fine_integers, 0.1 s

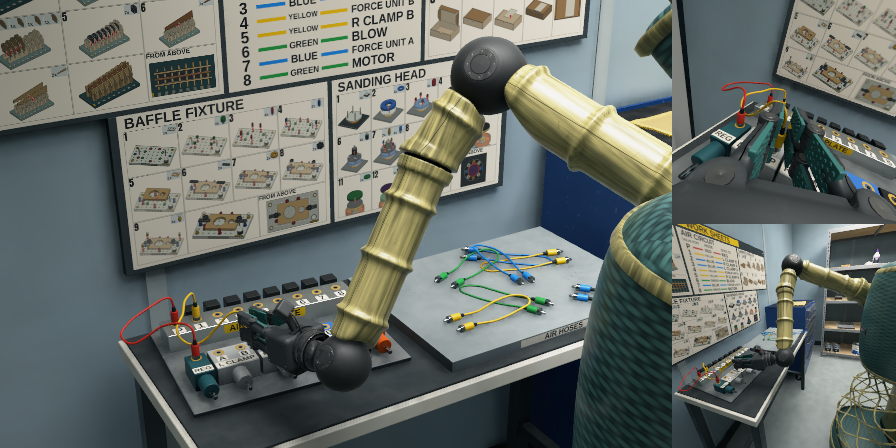R 789 152 113, 99 4 -14, 4 -100 0, 12. Base. Camera -415 921 931, 72 -57 -41, -63 -78 -2
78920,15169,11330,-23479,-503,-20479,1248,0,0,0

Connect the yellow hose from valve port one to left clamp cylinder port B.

80637,15011,10921,-23242,-170,-20980,0,4,-1,5
